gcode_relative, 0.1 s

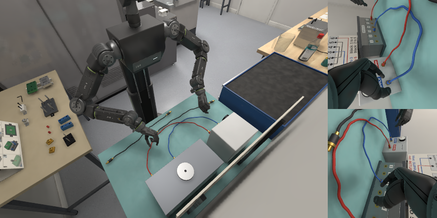R 458 -217 115, 60 -30 -74, 45 89 0, 16, tips 13 20 104, 12 60 105, 6 36 62, -9 34 55, -18 33 50. L 473 205 112, 62 37 -69, -52 86 -1, 15, tips 12 -20 104, 13 -59 105, 6 -36 62, -8 -33 56, -18 -33 50. Base. Camera 824 -344 921, -53 32 -79, 58 81 -6

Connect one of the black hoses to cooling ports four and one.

T1 G91 G1 X-10.9 Y11.9 Z-2.0 A-0.1 B0.2 C-4.1 S15.7
T2 G91 G1 X-8.1 Y10.7 Z-2.0 A-0.1 B0.1 C4.1 S15.1
